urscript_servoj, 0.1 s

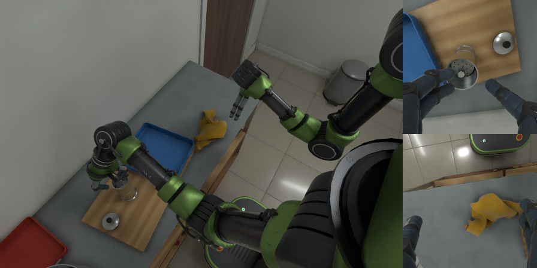R joints -4 -7 122 -43 -111 -104, 397 -270 223, 0 0 -100, 0 100 0, 126, tips 0 -75 146, 12 74 147, -12 74 147. L joints -1 17 89 -40 -97 -107, 583 282 204, 0 0 -100, 18 98 0, 41, tips 0 30 146, 12 -28 147, -12 -28 147. Torso joints 733. Base. Camera 201 342 978, 28 -44 -85, -80 -60 4
servoj([-0.0644, -0.1307, 2.1346, -0.7527, -1.9340, -1.8132]) # right
rq_move(0) # right
set_thumb([0.000, -0.075, 0.146]) # right
set_index([0.012, 0.074, 0.147]) # right
set_middle([-0.012, 0.074, 0.147]) # right
servoj([-0.0187, 0.3041, 1.5520, -0.6945, -1.6852, -1.8723]) # left
rq_move(173) # left
set_thumb([0.000, 0.030, 0.146]) # left
set_index([0.012, -0.028, 0.147]) # left
set_middle([-0.012, -0.028, 0.147]) # left
set_torso([0.733])
set_base([0.000, 0.000, 0.0000])

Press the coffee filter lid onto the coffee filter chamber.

servoj([-0.0008, 0.2978, 1.5530, -0.6902, -1.6703, -1.8824]) # left
set_thumb([0.000, 0.030, 0.145]) # left
set_middle([-0.012, -0.029, 0.146]) # left
